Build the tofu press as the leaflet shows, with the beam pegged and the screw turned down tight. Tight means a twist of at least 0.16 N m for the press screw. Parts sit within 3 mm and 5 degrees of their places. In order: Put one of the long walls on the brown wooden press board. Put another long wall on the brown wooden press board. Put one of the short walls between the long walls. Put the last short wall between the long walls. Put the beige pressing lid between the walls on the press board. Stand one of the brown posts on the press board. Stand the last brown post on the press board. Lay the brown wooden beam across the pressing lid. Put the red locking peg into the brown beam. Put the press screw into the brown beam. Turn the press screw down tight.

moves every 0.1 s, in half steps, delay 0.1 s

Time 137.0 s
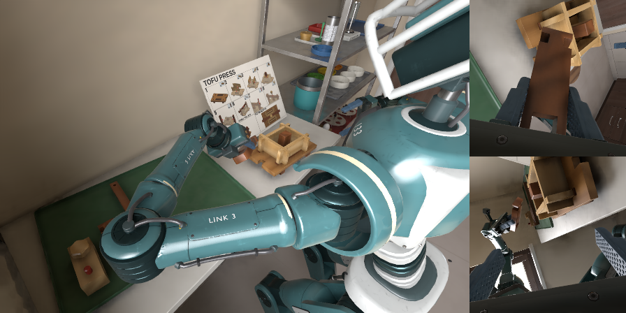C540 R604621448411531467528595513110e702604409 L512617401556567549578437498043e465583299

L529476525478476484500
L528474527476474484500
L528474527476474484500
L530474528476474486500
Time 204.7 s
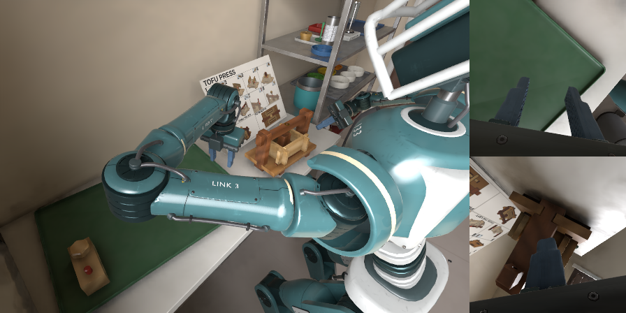C540 R589638464415542469552566446000e689581439 L491620387498599511593506463044e465566313

R514482486511490509500 L429500436510462502500
R515484485512492507500 L430500438510462502500
R515484485512492507540 L430502440509462499500
R517484485511490509540 L428504438509462499500
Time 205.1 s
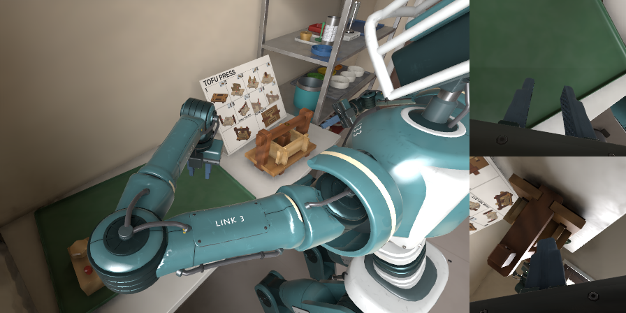C540 R593634461414540467551574457002e693581434 L474620372494598518600507495033e469574287

R517484485511490509540 L431502437509462499500
R515482485510492508540 L433500437509462499500
R515482485510492506540 L431500437509462499500
R514482486512490507540 L432502439508464501500
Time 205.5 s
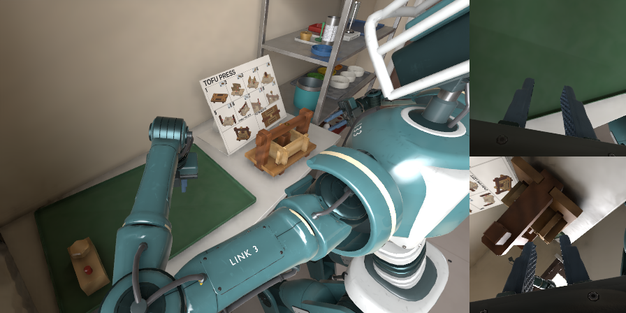C540 R596630458414537465549580465034e695581431 L461620359489597522598506520033e475578275

R516482487511490509540 L428502438510462502500e539522453
R516482487510492508540 L428502438511462500500e537528459
R516482487512492507540 L429500436509462499500e532524464
R516484487512490507540e510506480 L433502437509464499500
